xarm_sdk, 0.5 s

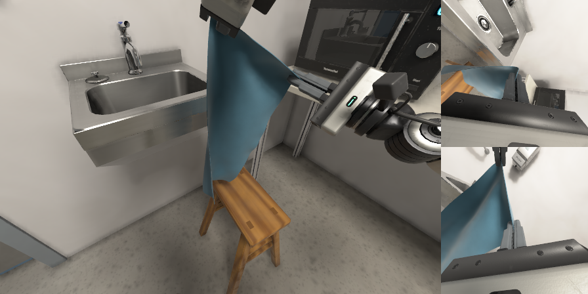R 493 -72 952, 59 79 18, 37 -46 81, 2. L 455 66 1043, 78 31 -55, 63 -32 71, 2. Head 10 40. Camera 124 15 1069, 75 13 -64, 17 -99 0
right.set_servo_cartesian([493.3, -71.8, 952.0, 77.4, -34.4, 150.4])
right.set_gripper_position(15)
left.set_servo_cartesian([455.4, 65.5, 1043.0, 127.6, -26.4, 92.9])
left.set_gripper_position(15)
head.move(9.9, 40.0)

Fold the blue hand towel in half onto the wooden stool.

right.set_servo_cartesian([482.0, -122.0, 946.6, 98.8, -31.7, 150.1])
right.set_gripper_position(0)
left.set_servo_cartesian([426.3, 30.4, 999.3, 132.5, -10.6, 99.5])
left.set_gripper_position(1)
